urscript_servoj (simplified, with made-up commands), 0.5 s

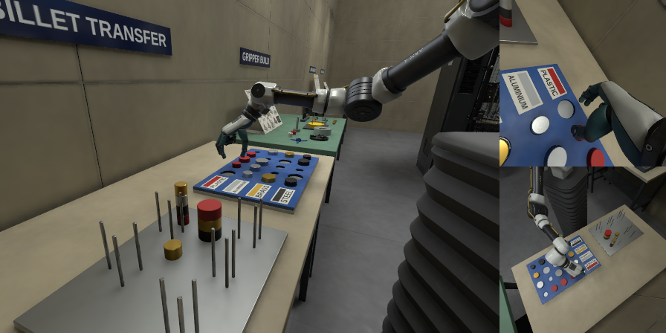R joints 20 50 67 62 -61 -28, 482 -580 76, 0 -1 -100, 99 13 0, 50, tips 15 14 124, 24 79 125, 6 79 126, -10 41 62, -22 39 56. Torso joints 457. Base. Camera 463 276 339, -5 -94 -34, -100 4 3
servoj([0.3549, 0.8664, 1.1701, 1.0810, -1.0685, -0.4953])
rq_move(121)
set_thumb([0.015, 0.014, 0.124])
set_index([0.024, 0.079, 0.125])
set_middle([0.006, 0.079, 0.126])
set_ring([-0.010, 0.041, 0.062])
set_little([-0.022, 0.039, 0.056])
set_torso([0.457])
set_base([0.000, 0.000, 0.0000])

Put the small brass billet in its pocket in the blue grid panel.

servoj([0.3778, 0.7470, 1.4284, 1.0507, -1.2877, -0.5552])
rq_move(120)
set_index([0.024, 0.080, 0.125])
set_middle([0.006, 0.080, 0.126])
set_ring([-0.010, 0.040, 0.065])
set_little([-0.021, 0.039, 0.058])
